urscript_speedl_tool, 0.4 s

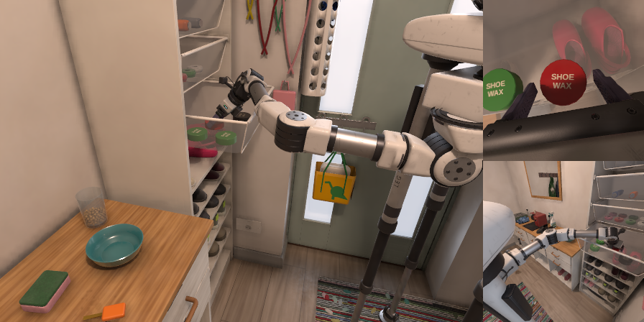R -94 434 1117, -60 76 25, 39 0 92, 94. Camera 650, 0 48 88, 100 -1 0

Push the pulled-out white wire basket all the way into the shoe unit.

speedl(in_tool([0.007, 0.017, -0.196, 0.00, 0.00, 0.00]), a=5)
rq_move(36)
